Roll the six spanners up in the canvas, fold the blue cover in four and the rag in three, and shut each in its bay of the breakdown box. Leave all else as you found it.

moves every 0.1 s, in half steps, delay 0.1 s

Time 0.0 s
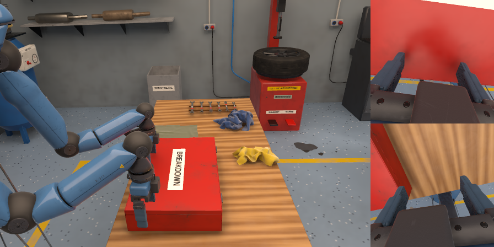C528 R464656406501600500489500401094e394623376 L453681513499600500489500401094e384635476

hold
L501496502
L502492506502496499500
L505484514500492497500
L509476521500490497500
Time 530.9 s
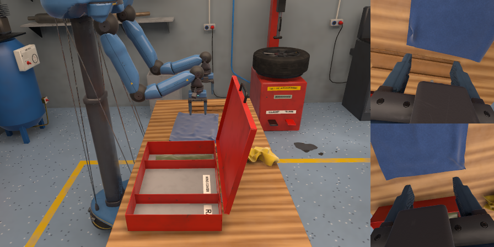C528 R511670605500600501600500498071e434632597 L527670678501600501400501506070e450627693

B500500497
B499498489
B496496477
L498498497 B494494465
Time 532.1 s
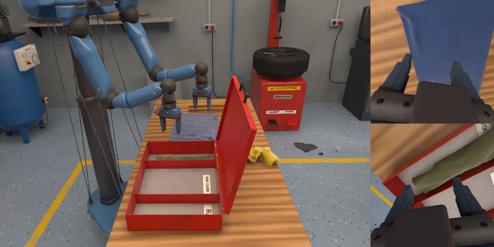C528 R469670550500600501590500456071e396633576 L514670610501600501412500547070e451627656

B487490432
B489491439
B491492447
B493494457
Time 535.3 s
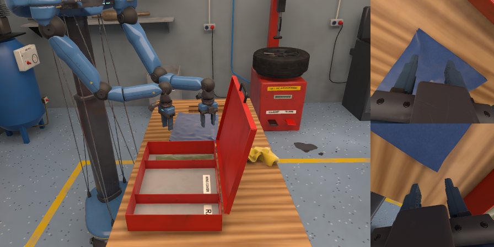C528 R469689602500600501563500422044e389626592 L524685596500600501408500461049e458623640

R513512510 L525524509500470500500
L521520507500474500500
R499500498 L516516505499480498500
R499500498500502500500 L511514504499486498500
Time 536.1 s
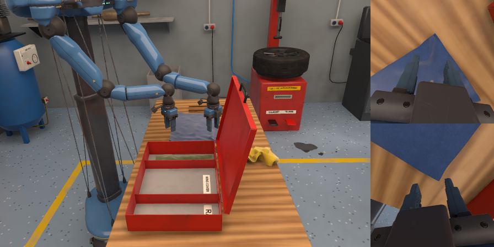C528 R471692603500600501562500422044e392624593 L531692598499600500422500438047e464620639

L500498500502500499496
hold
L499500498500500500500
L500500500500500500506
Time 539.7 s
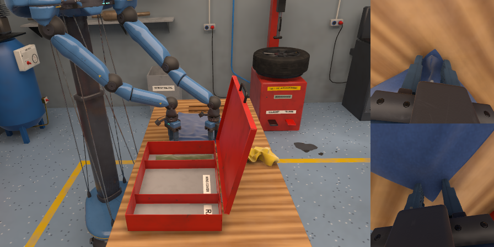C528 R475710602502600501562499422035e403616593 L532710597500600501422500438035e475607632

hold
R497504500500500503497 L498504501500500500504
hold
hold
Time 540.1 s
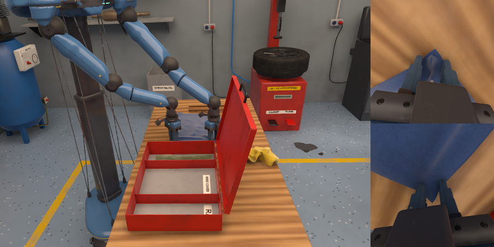C528 R475710601501600501562500422026e404616593 L532710597500600501422500438035e475608632

hold
L501504502500500500508
L501504502
R497506500500500500505
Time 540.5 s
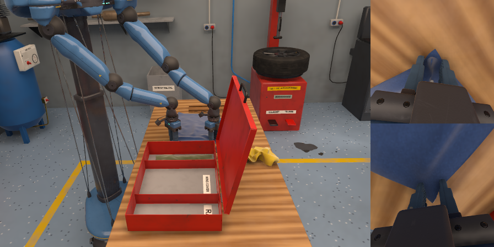C528 R475710601501600501562500422026e404616593 L532710597500600501422500438029e475607632

hold
R496504501 L498504501500500500490
hold
R497506500501500502495 L501504502
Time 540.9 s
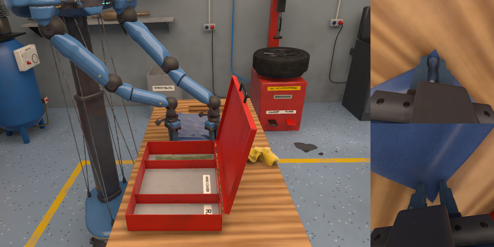C528 R475710601502600500562499422026e403617593 L532710597500600501422500438019e475607632

hold
hold
hold
L500504500500500500505
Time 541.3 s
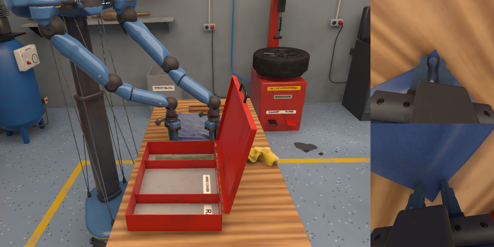C528 R475710601502600501562500422028e403616593 L532710597500600501422500438019e476607632

hold
R496504501500500503493 L501504502500500500496
hold
R496506501500500503497
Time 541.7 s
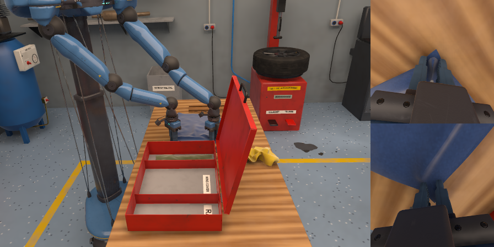C528 R475710601501600501562500422015e403616593 L532710597499600501422500438024e476607632

hold
hold
L501504502500500500497
hold
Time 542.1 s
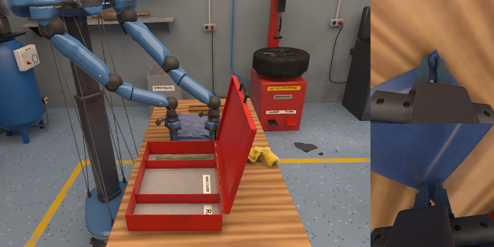C528 R475710601501600501562500422013e404616593 L532710597499600501422500438013e476606631

hold
R496506501501500502496 L500504500499500498496
hold
R496504501501500502496 L500504500500500500497
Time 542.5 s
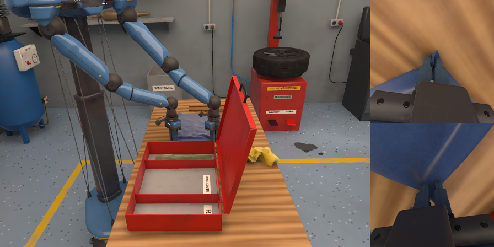C528 R475710601501600501562500422013e404616593 L532710597500600500422500438008e475607632

hold
R497506500498500501497 L500504500500500500505
hold
R496506501501500502506
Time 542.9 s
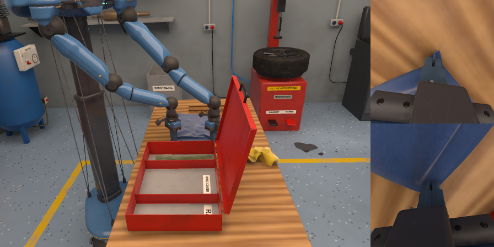C528 R476710602502600500562499422003e404616593 L532710597499600501422500438003e476607632

hold
hold
hold
R496506501500498503495 L501504502500500500495
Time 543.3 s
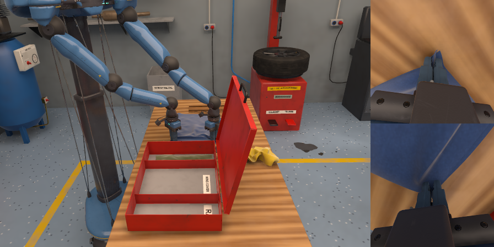C528 R475710602502600501562500422008e403616593 L532710597499600501422500438006e476607632

hold
L500504500
hold
hold
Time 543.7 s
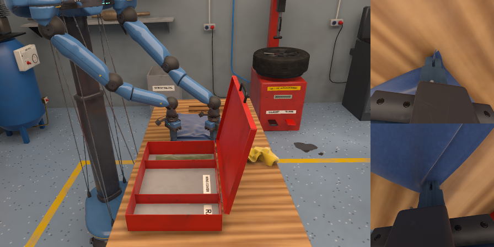C528 R475710602501600501563500422002e404616593 L532710597499600501422500438003e476607632

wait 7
L501504502500500500517
hold
hold
hold
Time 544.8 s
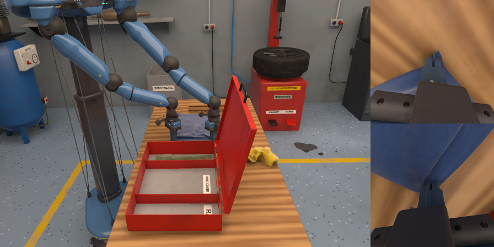C528 R475710602501600501563500422002e404616593 L532710597499600501422500438006e476606631

hold
hold
L498504501500498500521
hold
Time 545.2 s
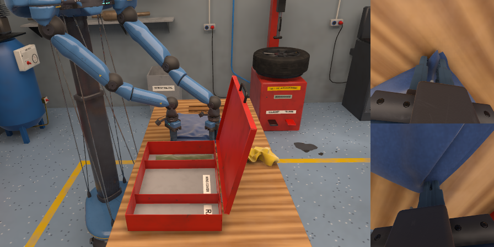C528 R475710602501600501563500422002e404616593 L532710597500600501422500438019e476606631

L498504501500500500500
hold
L498502501
L498498501
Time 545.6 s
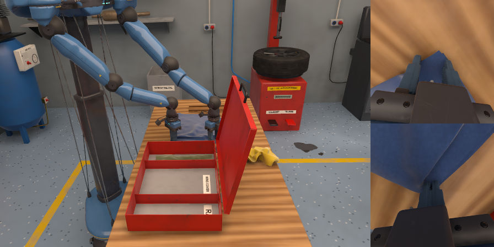C528 R475710602501600501563500422002e404616593 L532710597500600501422500437040e475607632

L500494500500500500504
L500492500
L500494500500492500508
R496506498500500500500 L500494500500478500500
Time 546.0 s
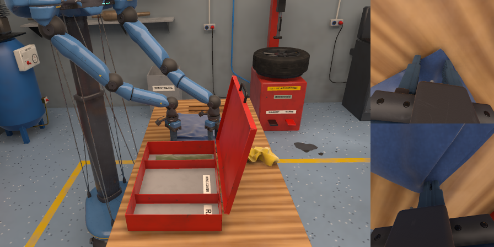C528 R475710602501600501563500422002e404616593 L532709597500600501422500437040e473611634

L502490499500470500507
L500492500500468500500
L500492500500468500503
L501492502500468500500
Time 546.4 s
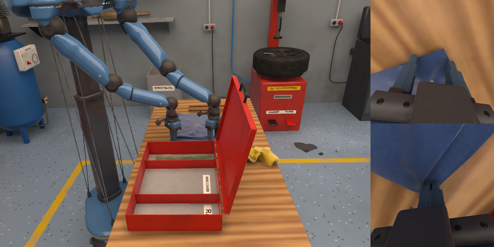C528 R475710602501600501563500422002e403616593 L532707597500600500439500421054e470613635

L501494502500468500504
L501494502501470502500
L503494500501470502503
L503494500500468500500
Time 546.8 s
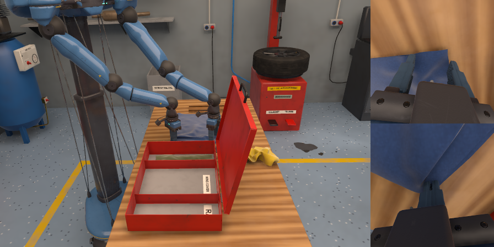C528 R475710602501600501563500422002e403616593 L532706597499600501457500410058e470613635

L502496503500468500503
L501496504500472500500
L501496504500476500500
L501500504500480500500
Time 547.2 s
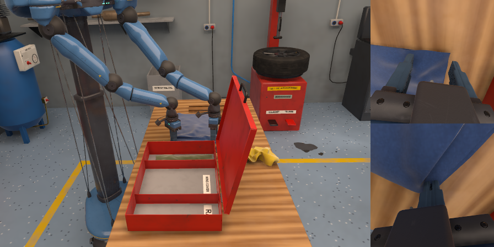C528 R475710602501600501563500422002e403616593 L532704598499600501480500402064e470614636

L501500502500486500500
hold
L502500499500498500505
hold
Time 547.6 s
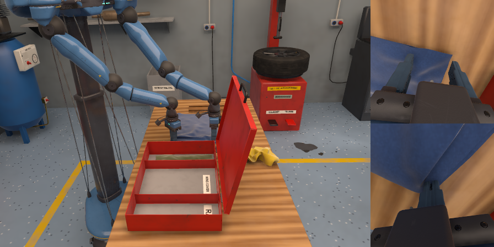C528 R475710602501600501563500422002e403616593 L532704598499600500490500400064e469615636

hold
hold
L500500500500502500497
hold
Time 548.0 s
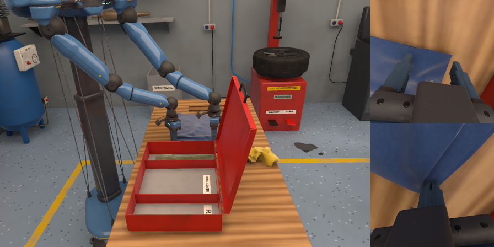C528 R475710602501600501563500422002e403616593 L532704598499600500490500400069e469614636

hold
L500500500500500500507
L499506498
L496514495
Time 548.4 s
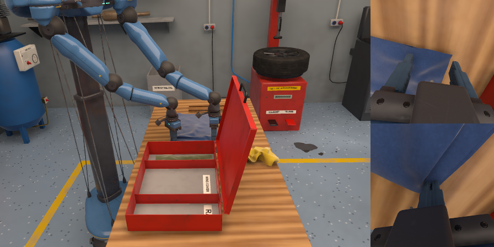C528 R475710602501600501563500422002e403616593 L532705598499600500490500400066e469615636

L498520494503500500500
L499520496506502501500
L500520497504502499505
L500518497
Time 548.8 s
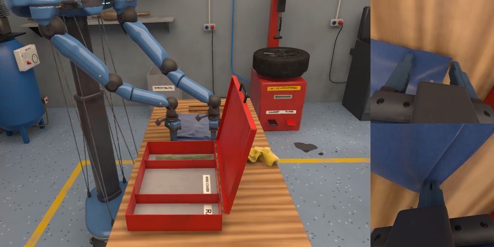C528 R475710602501600501563500422002e403616593 L532709597499600503489503401071e473610633

L499512498503500500497e536448475
L498506501e524462482
Le506488495
L498504501500502500500e498498501
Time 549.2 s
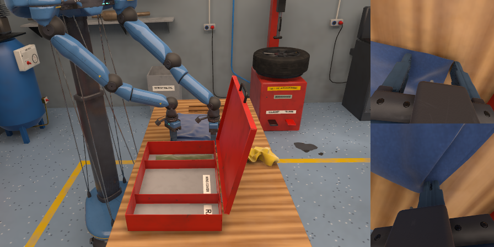C528 R475710602502600501563500422002e403617593 L532711597500600504489504401071e479602628

Le496502501
hold
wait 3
L497504502501500502491
hold
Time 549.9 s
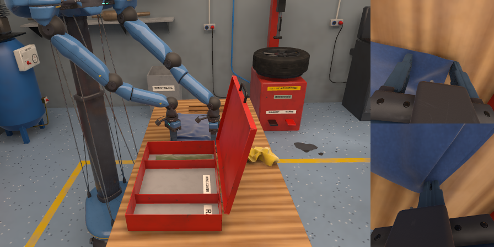C528 R475710602501600501563500422002e403616593 L532711597500600504489504401068e479601629

hold
hold
L498504501
hold
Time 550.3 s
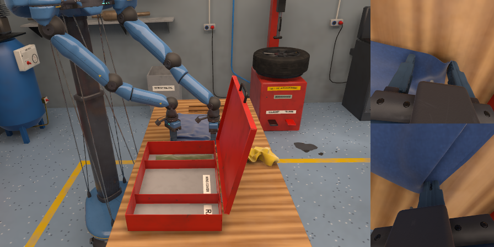C528 R475710602501600501563500422002e403616593 L531711597500600504489504401059e479601629

L500504503500500500492
L499506506e494510505
L500506510501500502490e490518510
L501506512
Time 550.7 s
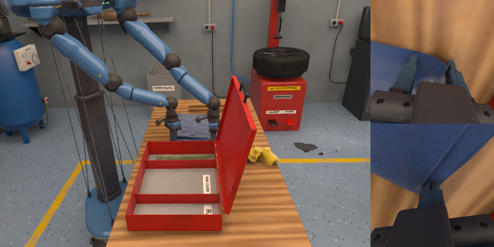C528 R475710602502600501563500422002e403616593 L532711598500600504489504401041e478603630

L500506510500500500493
L501506512
L500508513500500500491
L500506513
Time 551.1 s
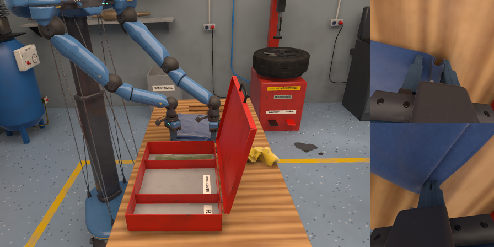C528 R475710602501600501563500422002e403616593 L532711600500600505489505401028e475608632

L499506511500500503492
L499508511
L499508508500500500491
R497506500 L500508513500500500500
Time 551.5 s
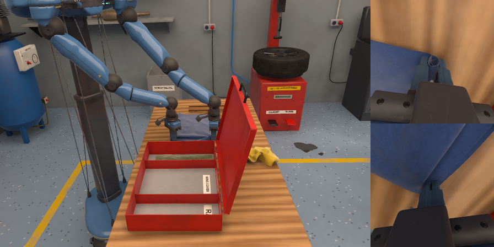C528 R475710602502600501563500422002e403616593 L532710602500600504489504401011e474610634

L499508516501500502494
L501506514501500502494
L501506514
L500508513
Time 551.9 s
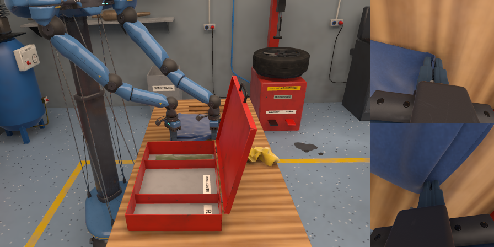C528 R475710602501600501563500422002e403616593 L533710603500600505489504401007e473611635

L499508511
hold
hold
hold
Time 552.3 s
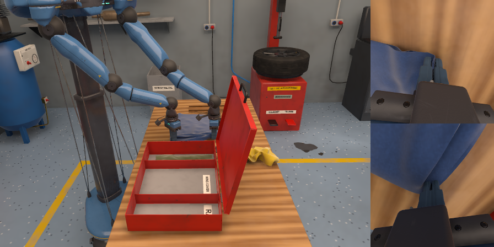C528 R475710602502600501563500422002e403616593 L533710605500600504489504401007e472612636

hold
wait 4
R497506500500500503518
hold
hold
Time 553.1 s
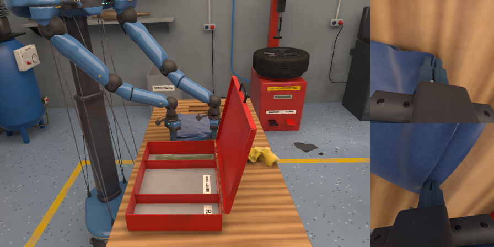C528 R475710602501600501563500422002e404616593 L533710605500600504489504401007e472612636

hold
R497506500500500500520
hold
hold
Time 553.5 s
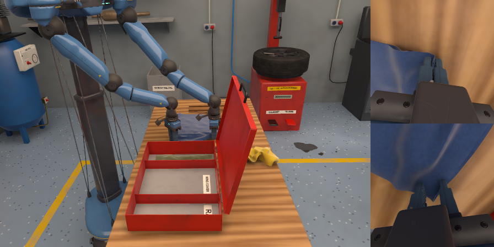C528 R475710602501600501563500422039e403617593 L533710605500600504489504401007e472612636

hold
hold
R499502498
R500496500500500503505
R502492499500502503500
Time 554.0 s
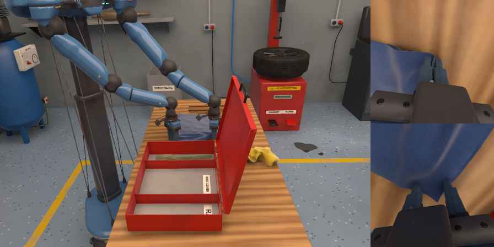C528 R475710602501600501563500422040e403617593 L533710605500600505489504401007e472612636

R502490499500504500509
R500492500500512500500
R498492501501526502513
R498490501503534500500
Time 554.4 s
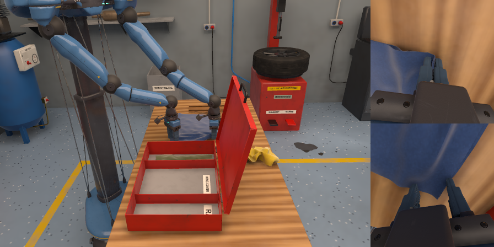C528 R475708602501600501557500418053e402618593 L533710605500600505489505401007e472612636

R500488500503534500504
R501488502501534502500
R502490503501534502504
R502490506503534500500
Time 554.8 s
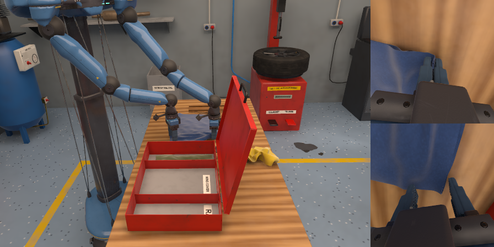C528 R474705602501600502532502405061e400619593 L533710605500600505489505401007e472612636

R502490506503534500503
R502492506501534502500
R502492509501532502500
R502494509503526500500
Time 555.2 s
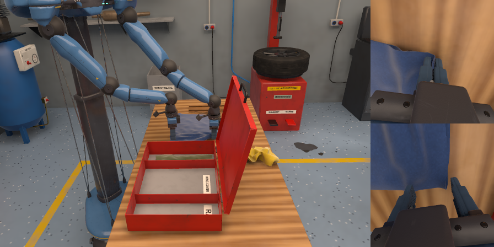C528 R474703603501600503506503400064e399620593 L533710605500600505489505401007e472612636

R501498507503520500500
R501500504500514500500
R501500502500506500505
hold
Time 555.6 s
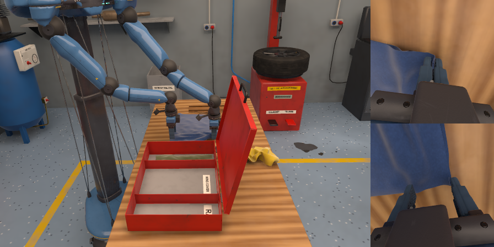C528 R474702604502600504492504400064e398620593 L533710605500600505489505401007e472612636

hold
hold
R501500502500500500497
hold
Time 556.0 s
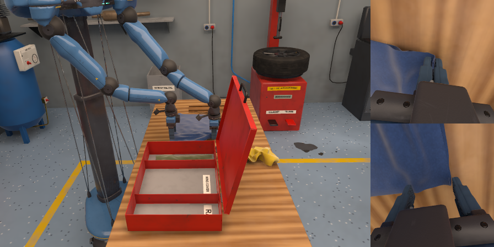C528 R474702604502600505492505400069e398621593 L533710605500600505489505401007e472612636

hold
R502504499
R504512495
R504520492
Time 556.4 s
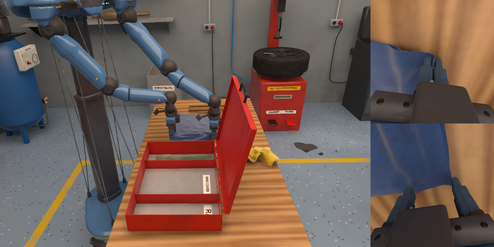C528 R474703604502600505492505400066e398621593 L533710605500600505489505401007e472612636

R502526493
R502528493
R502526496500500500505
R502520499
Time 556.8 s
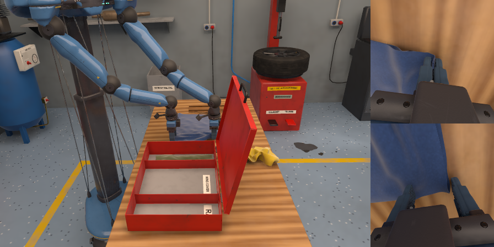C528 R474708603501600505493505400066e401618593 L533710605500600505489505401007e472612636

R500514500
R500510500
R500510497500500500497
hold
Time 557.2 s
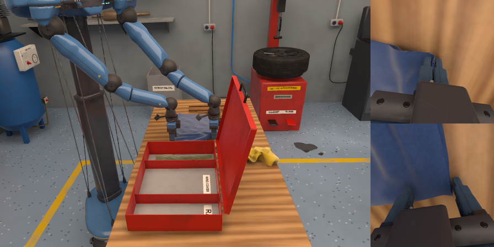C528 R475710603502600504492504400070e403617593 L533710605500600504489504401007e472612636

hold
hold
hold
hold
R500508500503500500492
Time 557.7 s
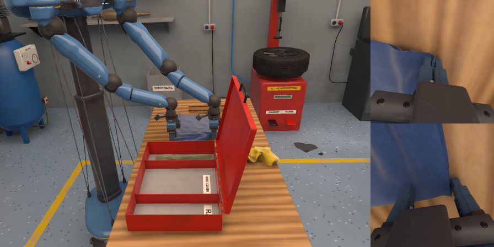C528 R475710603502600503492504400067e403617593 L533710605500600505489505401007e472612636

hold
hold
hold
R501508507503500500491 L500508503498500501500
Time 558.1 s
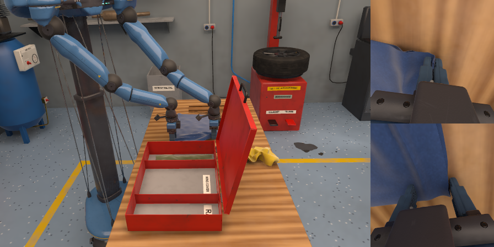C528 R475710602501600503492503400060e403617593 L533710605500600505489505401007e472612636

R500508510
R501506514503500500490
R501506517
R501506514503500500492
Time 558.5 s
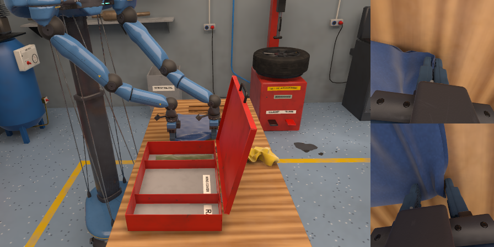C528 R475710603501600504492504400042e404616593 L533710605500600504489504401007e472613637

R503506513
R501506512500500500491
R501506512
R499506508500500500492
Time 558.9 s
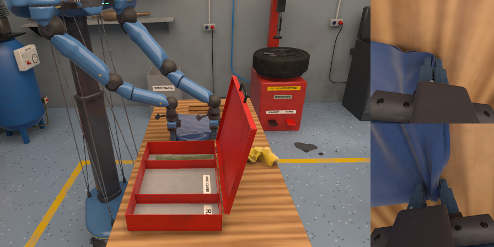C528 R475710606502600504492505400025e404616595 L533710605500600504489504401007e472613637

R497506510
R498506507501500502492
R499508508
R499508508498500501494
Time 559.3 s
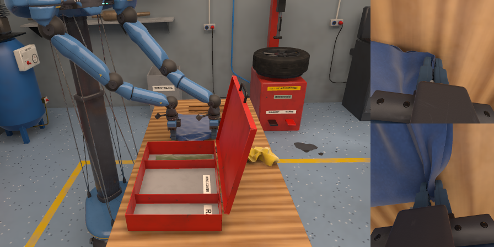C528 R475710608502600505492505400012e404616595 L533710605500600504489504401007e472613637

R499508511498498501494
R499508511501498502495
R497508510501500502495
R498508507500500500495
